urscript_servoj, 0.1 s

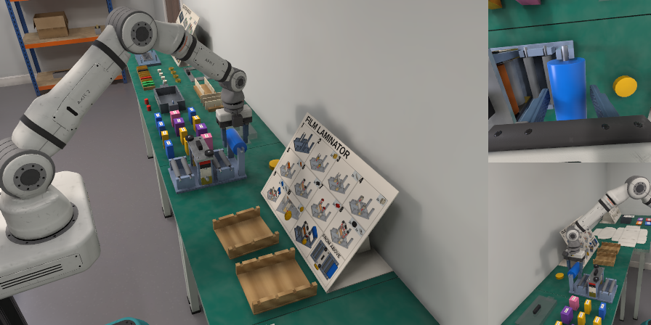R joints -17 49 81 0 50 113, 664 191 111, 0 1 -100, 99 -11 0, 63. Torso joints 537. Base. Camera 205 -889 789, 35 76 -55, 90 -43 -3
servoj([-0.3050, 0.8471, 1.4216, 0.0059, 0.8673, 1.9778])
rq_move(109)
set_torso([0.537])
set_base([0.000, 0.000, 0.0000])

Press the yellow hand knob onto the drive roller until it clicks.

servoj([-0.3047, 0.8291, 1.4236, 0.0065, 0.8831, 1.9778])
rq_move(119)
